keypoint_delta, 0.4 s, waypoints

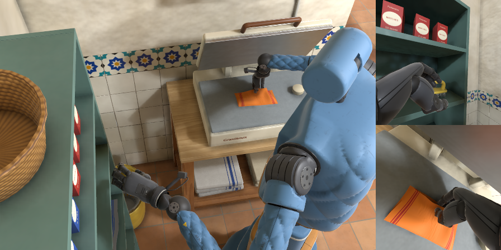R 330 1400 1355, 4 91 -42, 0 42 91, 0, tips 24 57 115, 26 71 127, 6 67 125, -15 74 121. L -201 1033 660, -41 52 75, 83 55 7, 43, tips 17 -17 123, 26 -76 125, 6 -76 125, -15 -76 121. Camera 1431, -1 77 63, 100 1 0

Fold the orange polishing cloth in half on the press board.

R501501501491500499490500499t500502500i499489498r500499500 L500500500496498500504503500t500501500i500500500m500500500r500500500
